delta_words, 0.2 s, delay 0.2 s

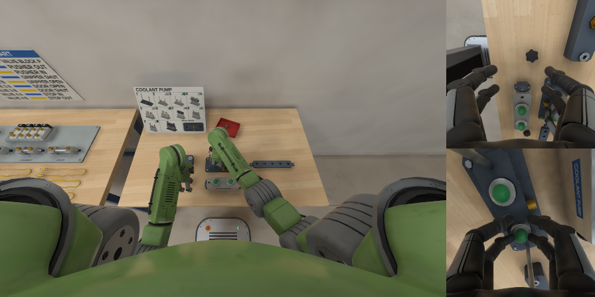R -20 791 369, 0 100 0, -34 0 -94, 19, tips 18 -18 147, 18 18 147, -18 19 147, -18 -18 147. L -173 710 232, 0 100 0, 0 0 100, 74, tips 19 45 147, 18 -45 147, -18 -45 146, -18 45 147. Base. Head 0 60. Camera 851, 0 87 50, 100 0 0

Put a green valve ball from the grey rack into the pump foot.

R right 0 open 15t500492500i500508500m500498496r500501496 L right 0t500500500i500500500m500500501r500500500 B500500500 E500500
